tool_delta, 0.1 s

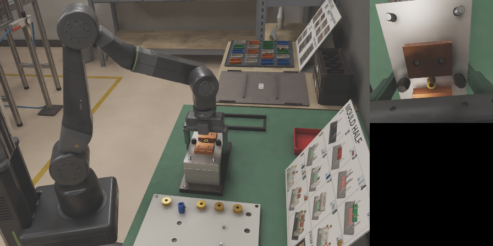R 21 677 939, 0 100 0, 98 0 -21, 104. Camera 742, -4 53 85, 100 7 0

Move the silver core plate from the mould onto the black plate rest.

R500501469500500500490
